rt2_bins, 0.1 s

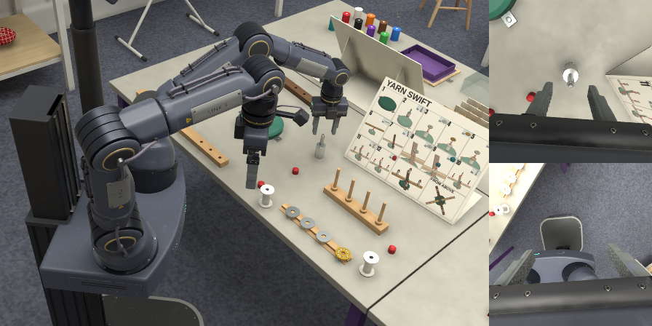R 355 -127 439, 0 0 -100, 0 -100 0, 110. L 574 448 114, 0 0 -100, 99 16 0, 52. Base. Camera 357 -1062 1260, -2 75 -66, 99 8 7

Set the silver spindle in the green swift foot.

0 128 128 128 128 128 128 0 128 128 118 128 128 132 134 128 128 128
